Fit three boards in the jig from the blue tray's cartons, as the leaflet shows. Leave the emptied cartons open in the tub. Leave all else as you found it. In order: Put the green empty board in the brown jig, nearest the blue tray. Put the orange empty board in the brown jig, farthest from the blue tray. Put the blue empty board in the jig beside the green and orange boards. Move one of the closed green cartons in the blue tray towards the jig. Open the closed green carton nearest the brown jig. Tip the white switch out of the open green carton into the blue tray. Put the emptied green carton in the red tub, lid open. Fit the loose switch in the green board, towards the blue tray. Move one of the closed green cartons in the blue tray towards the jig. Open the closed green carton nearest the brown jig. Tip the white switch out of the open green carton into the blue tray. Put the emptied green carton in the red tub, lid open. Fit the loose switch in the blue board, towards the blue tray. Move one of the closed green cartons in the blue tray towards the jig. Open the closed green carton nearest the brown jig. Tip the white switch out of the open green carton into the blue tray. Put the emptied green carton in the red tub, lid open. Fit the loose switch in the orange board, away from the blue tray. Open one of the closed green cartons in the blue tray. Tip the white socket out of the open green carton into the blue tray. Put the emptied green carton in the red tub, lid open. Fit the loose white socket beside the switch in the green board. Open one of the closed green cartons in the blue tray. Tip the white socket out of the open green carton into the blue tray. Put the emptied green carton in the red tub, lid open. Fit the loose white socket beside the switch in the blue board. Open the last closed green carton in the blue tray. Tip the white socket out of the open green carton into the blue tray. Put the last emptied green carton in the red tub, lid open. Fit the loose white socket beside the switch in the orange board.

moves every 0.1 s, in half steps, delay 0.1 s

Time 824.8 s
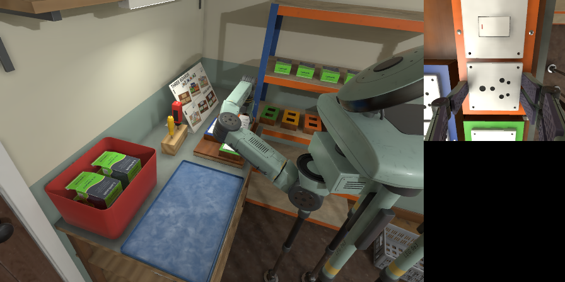C537 R552682522500600501594501467074e522632437

R500500500500500500521
hold
hold
hold
hold
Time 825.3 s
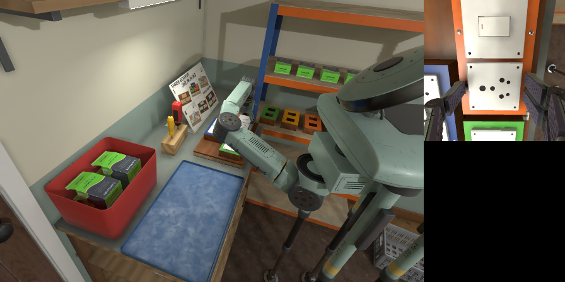C537 R552682522500600501594501467092e522632437

hold
hold
hold
R500490500
R500462500
